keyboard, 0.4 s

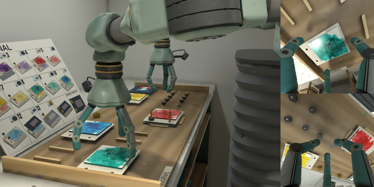R 85 242 1110, 3 100 -4, -31 -3 -95, 42, tips 0 -29 147, 25 14 147, -25 14 146. L -68 266 644, -1 100 -1, 31 2 95, 130, tips 0 73 147, 63 -36 147, -63 -36 147. Base. Camera 325, 0 23 97, 100 0 0

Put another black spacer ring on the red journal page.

R> d4 f25 w15 i2 j1
